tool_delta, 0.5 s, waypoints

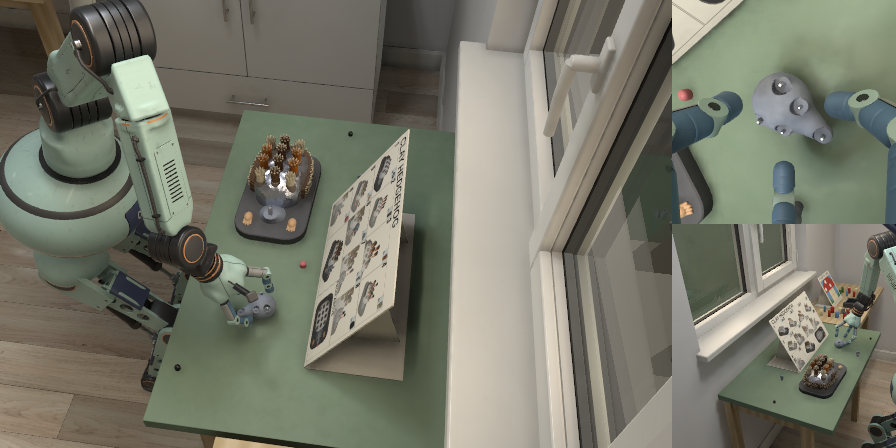R -145 1147 731, 41 90 16, -84 44 -33, 65, tips 0 -41 147, 35 20 147, -35 20 147. Base. Camera 1210, 2 78 63, 100 -2 0

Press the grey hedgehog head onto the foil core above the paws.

R500499524500500500494t500503500i497498500m504498499 B500500500
